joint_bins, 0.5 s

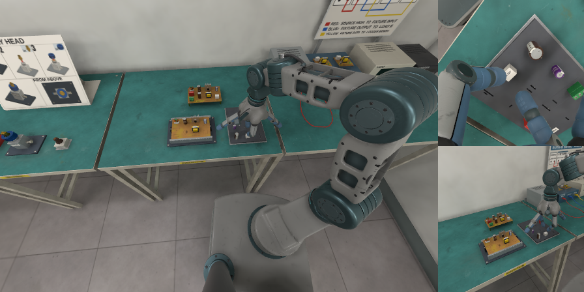R joints 64 -100 15 104 0 60 29, 433 73 72, 0 0 -100, 99 12 1, 23, tips 0 -21 158, 124 0 138, 0 21 157, -124 0 138. Torso joints 487. Camera 7 167 643, 50 4 -86, 7 -100 0

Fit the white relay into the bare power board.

130 128 132 134 127 118 120 37 128 128 128 128 128 128 128 128 128 128 128 128 128
